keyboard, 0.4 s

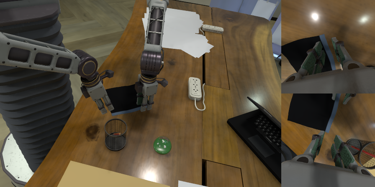R -84 634 588, 28 95 13, 41 1 -91, 32. L 81 686 658, 0 100 0, 39 0 -92, 32. Camera 717, 6 69 72, 100 -9 0

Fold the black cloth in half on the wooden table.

R> d41 f38 w22 e3 L> d11 f3 w5 e1
